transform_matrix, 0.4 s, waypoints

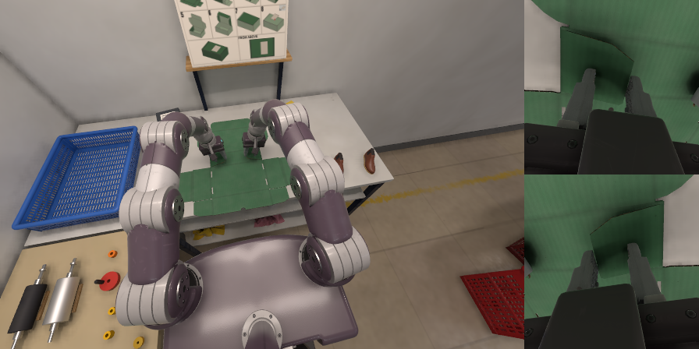R 593 -73 35, 9 20 -98, 1 -98 -20, 36. L 596 71 34, 9 -19 -98, -2 -98 19, 37. Base. Head -11 57. Camera 14 -14 749, 53 -11 -84, -20 -98 0
right matrix: 0.996 0.008 0.087 0.593 -0.010 -0.979 0.203 -0.073 0.087 -0.203 -0.975 0.035; gripper: 0.036
left matrix: 0.996 -0.018 0.085 0.596 -0.002 -0.981 -0.193 0.071 0.087 0.193 -0.977 0.034; gripper: 0.037
base: 0.000 0.000 0.000
head: -0.199 0.999

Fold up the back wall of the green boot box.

right matrix: 0.993 0.006 0.122 0.592 -0.009 -0.993 0.122 -0.119 0.122 -0.122 -0.985 0.073; gripper: 0.044
left matrix: 0.993 -0.023 0.119 0.595 -0.008 -0.993 -0.121 0.114 0.121 0.119 -0.985 0.072; gripper: 0.078
head: -0.212 0.992
